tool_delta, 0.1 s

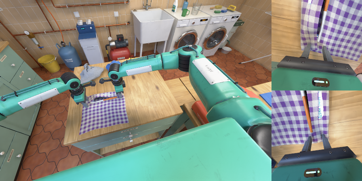R -111 591 435, 0 100 0, -28 0 96, 36. L -326 589 363, 0 100 0, 28 0 -96, 42. Base. Camera 1429, 0 78 62, 100 0 0

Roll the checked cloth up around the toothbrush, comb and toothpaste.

R500500500500500500495 L500499500500500500495 B500500500
